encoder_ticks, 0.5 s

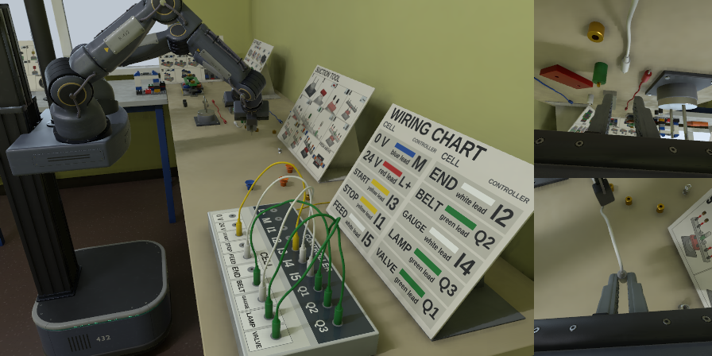R joints -12 57 -33 79 59 59 -123, 589 -124 865, 13 63 -76, 98 -21 0, 11. L joints -3 78 30 59 -90 103 -40, 590 177 848, -1 77 -64, -100 -1 0, 26. Torso joints 506. Base. Camera 306 -1377 1267, 24 88 -42, 97 -26 0
1910,2692,1668,2952,2718,2723,653,11,2013,2940,2389,2716,1028,3219,1593,26,506,0,0,2048

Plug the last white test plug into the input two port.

1910,2692,1668,2952,2717,2724,653,0,2018,2961,2378,2713,1021,3199,1600,23,505,0,0,2048
